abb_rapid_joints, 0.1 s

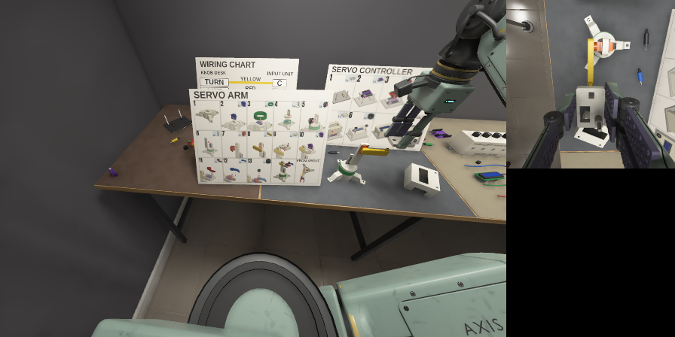R joints 84 110 -71 81 -73 110 -87, 634 -343 200, 2 -2 -100, 100 1 2, 33. Torso joints 572. Base. Camera 234 8 479, 66 7 -75, 10 -99 0
MoveAbsJ [83.7,110.5,-71.0,80.6,-72.6,109.9,-86.9], vmax, fine, tool0;
g_MoveTo 33.3;
Set_torso [571.6];
Set_base [0.0,0.0,0.0];

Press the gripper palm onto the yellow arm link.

MoveAbsJ [83.5,110.1,-72.3,80.5,-71.9,109.7,-86.9], vmax, fine, tool0;
g_MoveTo 0.0;
Set_torso [572.9];
Set_base [0.0,0.1,0.0];
